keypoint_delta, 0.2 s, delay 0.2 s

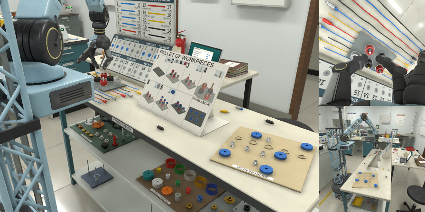R -334 429 1536, -7 100 3, -95 -7 29, 20, tips 0 -22 176, 30 125 157, 0 21 179, -30 124 157. Base. Camera 566, 0 41 91, 100 1 0

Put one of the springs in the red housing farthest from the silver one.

R571499395504500496495499498t500500500i500500500m500500500r500500500 B500500500
